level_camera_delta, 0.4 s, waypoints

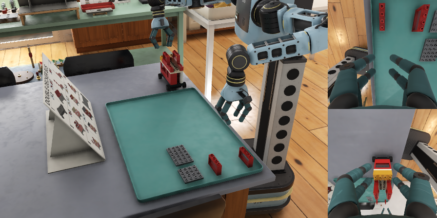R -23 598 1587, 11 94 -32, 95 -1 31, 45, tips 19 -30 131, 19 31 131, -19 32 131, -19 -32 131. L 216 630 962, 0 100 1, -95 1 -32, 30, tips 18 23 131, 19 -23 131, -19 -23 131, -19 23 131. Base. Camera 1510, -2 52 85, 100 3 0

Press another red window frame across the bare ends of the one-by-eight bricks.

R511503460500500500486t500508500i500492500m500492500r500508500 L530527409498499500500t500500500i500500500m500500499r500501500 B500500500
